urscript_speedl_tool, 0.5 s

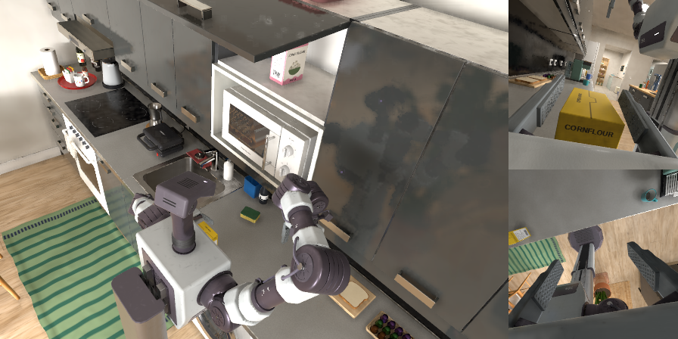R 212 879 706, 0 100 0, 66 0 -75, 104. L -125 1283 1140, 65 -27 -71, -73 0 -68, 86. Camera 1459, 5 63 78, 100 -9 0

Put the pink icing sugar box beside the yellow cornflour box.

speedl(in_tool([0.000, 0.001, 0.000, 0.00, 0.00, 0.00]), a=5) # right
rq_move(0) # right
speedl(in_tool([0.251, -0.050, 0.087, -0.22, -0.30, -0.09]), a=5) # left
rq_move(45) # left
